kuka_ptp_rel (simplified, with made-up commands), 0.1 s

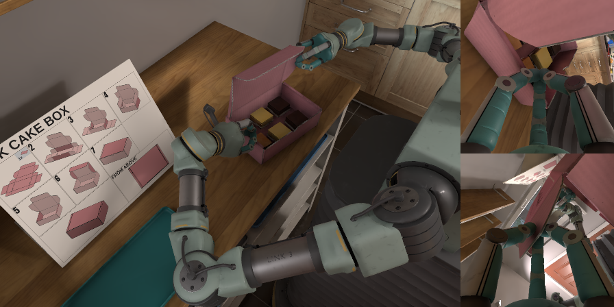R joints 36 67 -45 100 -31 56 -27, 483 -220 1007, 27 96 1, -95 27 -14, 0, tips 0 -10 146, 5 4 146, -6 4 145. L joints 57 45 -58 105 -85 71 -73, 456 59 940, -9 -86 -50, -6 -49 87, 0, tips 0 9 148, 5 1 146, -5 1 146. Torso joints 326. Base. Camera 103 619 1686, 37 -50 -78, -79 -61 1

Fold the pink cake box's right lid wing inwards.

R: PTP_REL {A1 -0.51, A2 0.56, A3 -0.11, A4 1.10, A5 0.86, A6 -1.60, A7 -1.32}
L: GRIP(31.1)
